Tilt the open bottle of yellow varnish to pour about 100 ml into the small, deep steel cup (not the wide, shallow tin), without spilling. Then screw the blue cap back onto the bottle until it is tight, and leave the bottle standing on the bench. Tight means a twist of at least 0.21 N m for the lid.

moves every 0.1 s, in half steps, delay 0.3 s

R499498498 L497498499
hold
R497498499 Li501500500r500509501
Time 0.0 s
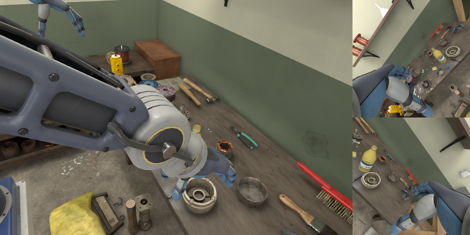C538 R517591314500600500587500549081t513490603i518589604m503590605r489590602e436500264 L427555403500600500413500451080t513510603i518411604m503411605r489410602e391500314

Lm501500500r500536496
Li502500500m502500500r502553473
Lr502543457
Lr502520463
hold
Lr500501494
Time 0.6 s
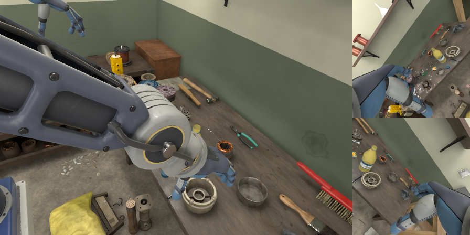C538 R517591314500600500587500549081t513490603i518589604m503590605r489590602e436500264 L427555403500600500413500451080t513510603i519411604m505411605r490457587e391500314

Lr500500496
Rt500499500i500502500 Lr500499496
Rt500493497i500508496m500505498r500502499
Rt500486492i500511493m500512493r500508496
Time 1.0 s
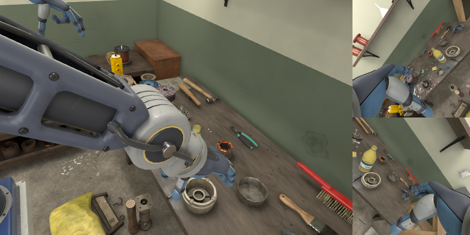C538 R517591314500600500587500549081t513490603i518589604m503590605r489590602e436500264 L427555403500600500413500451080t513511603i520411604m505411605r491467559e391500314

Rt499483489i500517489m500516490r500512493
Rt500486489i500514490m500515489r500518488
Ri500511491m500510492r500513490
Rt501496496i500505495r500508493
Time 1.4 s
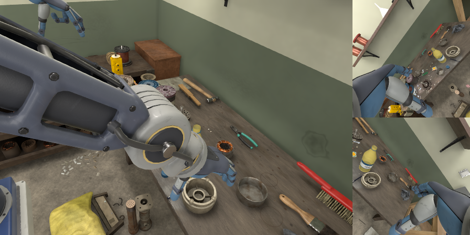C538 R517591314500600500587500549081t513480599i518597601m503597601r489595600e436500264 L427555403500600500413500451080t513511603i520411604m505411605r491466555e391500314

hold
Rt500499499m500501499 Lt500499500i500502501m500501500
R498502501r500501499 L502504496500502500500t500496501i500504501m500502500
R498510508503502501500 L509512495502506499500t500489503i500508502m500506501r500500498
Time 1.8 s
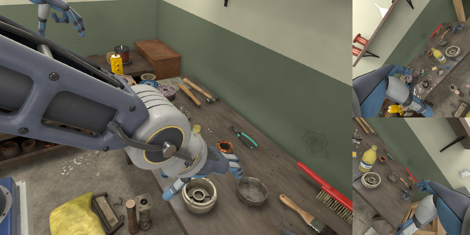C538 R517591314500600500587500549081t513470590i518609591m503610592r489610589e436500264 L427555403500600500413500451080t513511603i520411604m505411605r491466555e391500314

R498520520506506503500 L518524494501510497500t500493502i500502501m500502501r501500500
R498528529510508506500 L528536496501516497500t500488502i500504501m500505500r500500499
R497540539513512506500 L537552497501522497500t500501500i500499500m500500499r500500501
R498552548516514507500 L547566498500528496500t500490501i500506501m500506500r500500499
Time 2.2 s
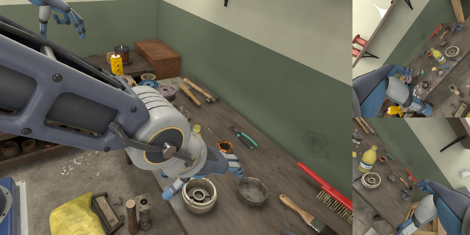C538 R516593316499600501588500548081t513469589i518610590m503611591r489611588e438501266 L428557403500600500412500453076t513504605i520417606m505414606r491466554e391500315

R497562559519516510500 L553576499501532495500t500502498i500501499m500504500r500500501
R499572565520518511500 L556578500501534495500t500502498m500505500
R497574571522520510500 L559580498501536495500t500504498i500500498m500504499
R496570574522520510500 L558584496501536495500t500499499i500503499m500504499
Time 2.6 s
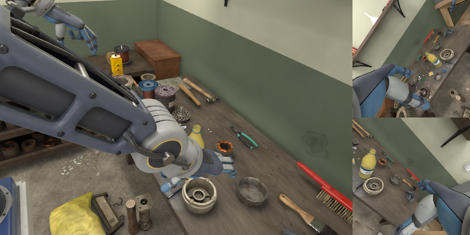C538 R516601324495599510591500541081t513469589i518610590m503611591r489611587e443503273 L436568403502600500406502467069t513499606i520418606m505417605r492466555e393500321

R499568570524518509500 L558586496501534495500t500497500i500505500m500503500
R501566562526516508500 L559584498502532496500t500491500m500504500r500500499
R502562552529516506500 L556584497502530496500t500483500i500508501m500509500r500500497
R502556543531516505500 L554586497502528499500t500494500i500504500m500503500r501500500
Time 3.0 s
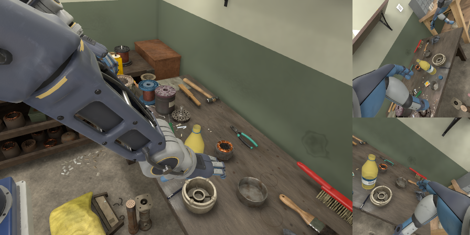C538 R516619343489595529596503526081t513469589i518610590m503611591r489611587e461512286 L451589403506600500400506497063t513498604i520422605m505423605r492466555e402504341

R503550533533514504500 L554586497502524499500t500504500i500501500m500499500r500500501
R505542525533512502500 L555584498503522501500t500506500i500501500m500499501r500500502
R505538520534510499500 L554584497502520503500t500504500i501500500
R504536519537510500500 L554584494500518504500t499500500i500501500m500501500
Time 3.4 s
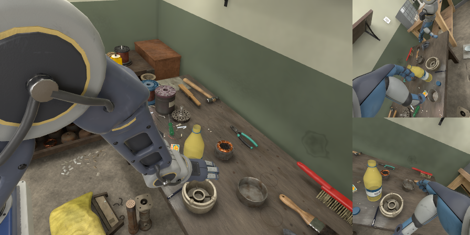C538 R517632355489586550599504515081t513469589i518610590m503611591r489611587e479524289 L464608402508600499402508519046t513487605i520429606m505429605r492466554e412512357

R505534516537510500500 L553584492502516503500t500496500m500502500
R505534516536512498500 L553586492502514503500t500499500
R505536516536512498500 L552586493502516503500t500497500i500501500m500502500
R504536519538510499500 L551586496502516503500t500501500m500501500
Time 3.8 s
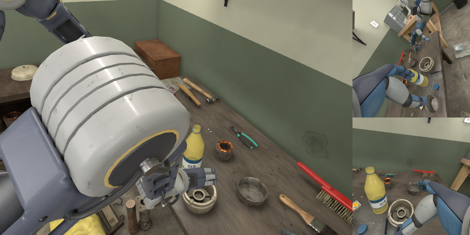C538 R518640360494570572600501507081t513469589i518610590m503611591r489611587e494538287 L476627402505600499406505534051t512492605i520429606m505429606r492466555e422524370

R506536518538510499500 L549588497502514503500i500501500
R506536518536510498500 L549592497502512503500t500501500
R504536519533510497500 L543592498501508502500
R503532517531510498500 L536588498501506502500
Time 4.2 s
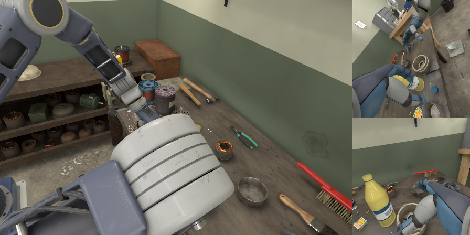C538 R520647364500550586600499500081t513469589i518610590m503611591r489611587e503553288 L486644401502600500410502543048t513490605i520429606m505430606r492466555e431535377

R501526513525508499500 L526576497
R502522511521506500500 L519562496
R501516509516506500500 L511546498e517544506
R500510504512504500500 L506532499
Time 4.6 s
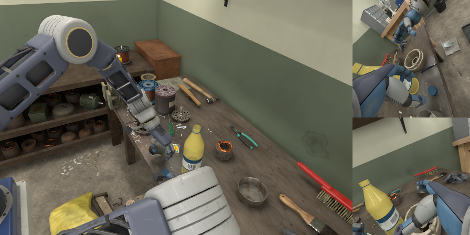C538 R521655369509525596600499491081t513469589i518610590m503611591r489611587e509577290 L497667401500600500414500550048t512491605i520430606m505431606r492466555e442557384

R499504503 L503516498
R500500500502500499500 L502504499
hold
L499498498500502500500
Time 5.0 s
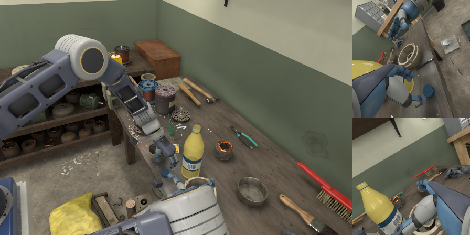C538 R522658371512514598599501488081t513469589i518610590m503611591r489611587e510585291 L499677400500600500413500550048t512491605i520430606m505431606r492466555e444564385

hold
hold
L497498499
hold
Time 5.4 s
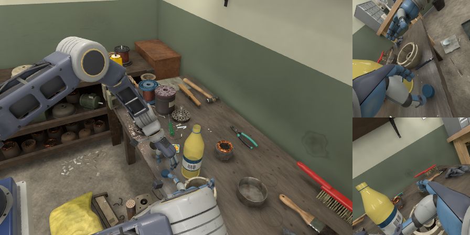C538 R522658371512514598599500488081t513469589i518610590m503611591r489611587e510585291 L500677400500600500414500551048t512491605i520430606m505431606r492466555e445564385

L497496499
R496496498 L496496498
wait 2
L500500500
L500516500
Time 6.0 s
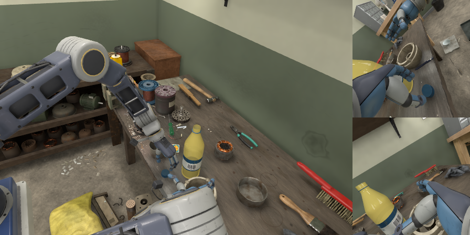C538 R522657371512514598599500488081t513469589i518610590m503611591r489611587e510585291 L499677400500600500414500551048t512491605i520430606m505431606r492466555e444564385

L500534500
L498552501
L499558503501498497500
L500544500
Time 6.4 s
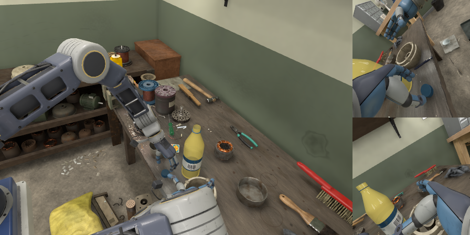C538 R522657371512514598599500488081t513469589i518610590m503611591r489611587e510585291 L499680400500600500414500551048t512491605i520430606m505431606r492466555e445565386

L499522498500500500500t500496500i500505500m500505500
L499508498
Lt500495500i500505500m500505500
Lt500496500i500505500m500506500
